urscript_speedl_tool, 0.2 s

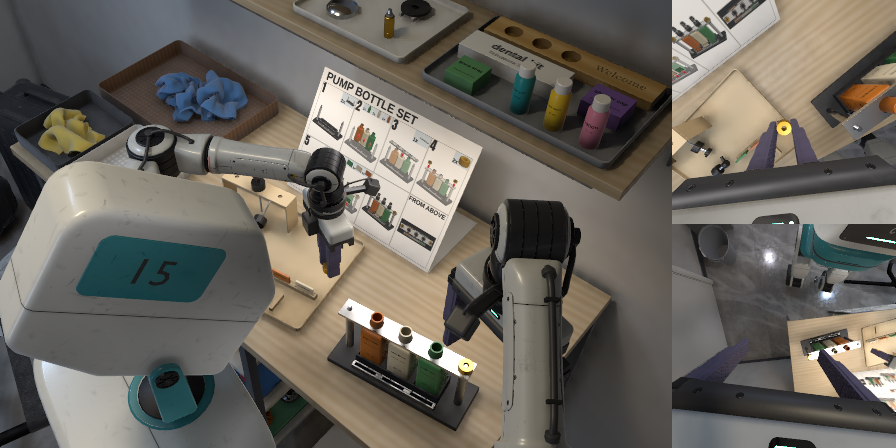R 172 756 432, 0 100 0, -54 0 84, 128. L -29 1102 881, 0 100 1, 41 0 -91, 26. Base. Camera 1226, -1 74 67, 100 1 0

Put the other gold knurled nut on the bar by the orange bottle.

speedl(in_tool([0.000, 0.000, 0.000, 0.00, 0.00, 0.00]), a=5) # right
rq_move(0) # right
speedl(in_tool([-0.023, 0.235, -0.122, 0.05, -0.02, -1.20]), a=5) # left
rq_move(220) # left
set_base([0.000, 0.000, 0.00])
